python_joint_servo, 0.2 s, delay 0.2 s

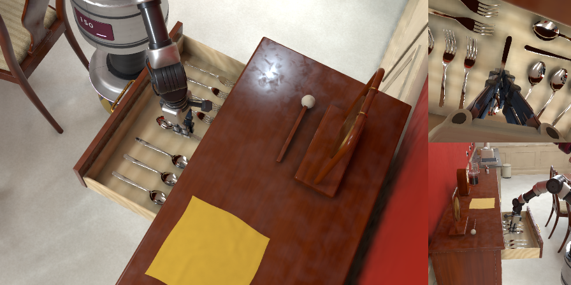R joints -50 46 85 10 41 -51, 378 469 41, -1 18 -98, 100 6 0, 7. Torso joints 28. Camera 906 733 1274, -39 -12 -91, -46 88 8
arm.servo_j([-0.880, 0.810, 1.488, 0.182, 0.721, -0.882])
arm.gripper.move(0.007)
torso.move(0.028)

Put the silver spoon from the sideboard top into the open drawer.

arm.servo_j([-0.851, 0.790, 1.561, 0.188, 0.673, -0.866])
arm.gripper.move(0.000)
